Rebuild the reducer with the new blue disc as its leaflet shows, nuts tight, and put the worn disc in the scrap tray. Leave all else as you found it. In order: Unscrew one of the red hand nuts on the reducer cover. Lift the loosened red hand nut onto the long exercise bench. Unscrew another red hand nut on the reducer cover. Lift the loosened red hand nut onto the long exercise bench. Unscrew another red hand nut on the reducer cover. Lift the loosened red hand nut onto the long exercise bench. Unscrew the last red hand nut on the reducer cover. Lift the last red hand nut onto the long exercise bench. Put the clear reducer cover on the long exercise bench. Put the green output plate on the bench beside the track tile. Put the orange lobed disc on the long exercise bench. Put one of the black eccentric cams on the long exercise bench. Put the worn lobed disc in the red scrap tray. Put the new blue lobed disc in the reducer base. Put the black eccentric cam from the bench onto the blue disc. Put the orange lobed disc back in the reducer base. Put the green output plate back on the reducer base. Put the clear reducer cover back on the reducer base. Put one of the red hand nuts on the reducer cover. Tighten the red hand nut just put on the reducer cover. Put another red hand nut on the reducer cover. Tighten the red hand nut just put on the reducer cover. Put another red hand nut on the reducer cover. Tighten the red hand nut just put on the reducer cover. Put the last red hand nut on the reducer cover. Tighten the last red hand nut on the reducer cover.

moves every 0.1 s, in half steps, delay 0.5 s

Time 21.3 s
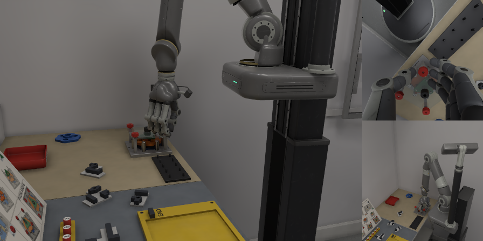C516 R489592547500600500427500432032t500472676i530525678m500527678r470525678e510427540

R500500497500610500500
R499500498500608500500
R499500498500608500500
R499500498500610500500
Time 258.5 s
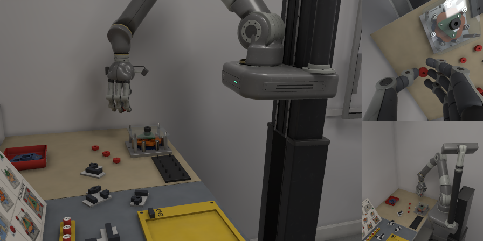C516 R450581580499600500503500400019t500480675i530516676m500523678r470516677e516436579

R556510486500422500500
R535518491499444498500
R514532498499472498500
R503540500499492498500
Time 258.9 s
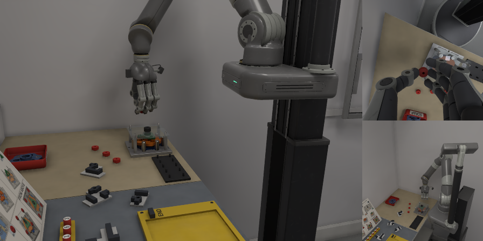C516 R469581576500600500574500433019t500480675i530516676m500523678r470516677e528430581

R499526498
R500508500
hold
hold
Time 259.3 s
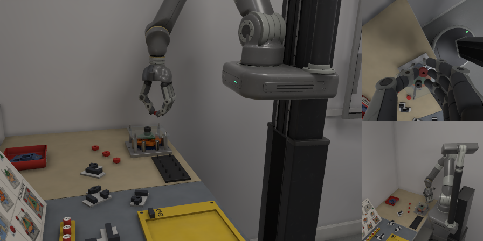C516 R480584573500600500598500480019t500480675i530516676m500523678r470516677e530431584

hold
hold
R503502500
R503504500t500505499m500489496
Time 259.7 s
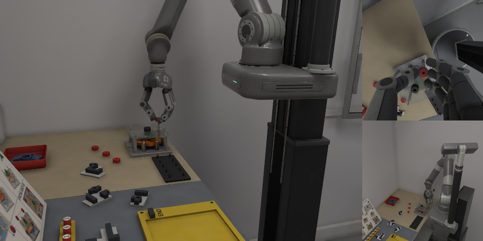C516 R480588573500600499598500481019t500480675i530516676m500523678r470516677e527433585

R501504502
R500504500
R500506500
R500506500
